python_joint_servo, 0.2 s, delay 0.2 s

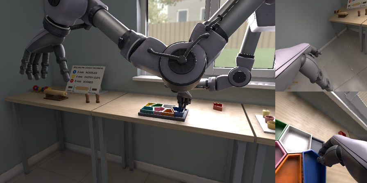R joints 3 -4 80 -33 -91 105, 386 -330 51, 0 11 -99, -22 -97 -11, 0, tips 15 41 124, 21 55 125, 5 54 125, -12 43 56, -28 40 51. L joints 30 27 97 27 -89 3, 592 425 352, 0 0 -100, -100 0 0, 96, tips 15 12 123, 26 -105 124, 5 -106 125, -16 -106 122, -40 -102 103. Torso joints 677. Base. Camera 119 773 429, 46 -86 -23, -88 -47 -1
right.servo_j([0.048, -0.069, 1.388, -0.583, -1.589, 1.827])
right.gripper.move(0.000)
right.move_thumb(0.015, 0.041, 0.124)
right.move_index(0.021, 0.055, 0.125)
right.move_middle(0.005, 0.054, 0.125)
right.move_ring(-0.012, 0.043, 0.056)
right.move_little(-0.028, 0.040, 0.051)
left.servo_j([0.518, 0.472, 1.684, 0.468, -1.545, 0.051])
left.gripper.move(0.096)
left.move_thumb(0.015, 0.012, 0.123)
left.move_index(0.026, -0.105, 0.124)
left.move_middle(0.005, -0.106, 0.125)
left.move_ring(-0.016, -0.106, 0.122)
left.move_little(-0.040, -0.102, 0.103)
torso.move(0.677)
base.move(0.000, 0.000, 0.000)

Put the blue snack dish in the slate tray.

right.servo_j([0.051, -0.067, 1.359, -0.580, -1.566, 1.842])
right.move_thumb(0.019, 0.069, 0.111)
right.move_index(0.020, 0.041, 0.119)
right.move_middle(0.005, 0.042, 0.119)
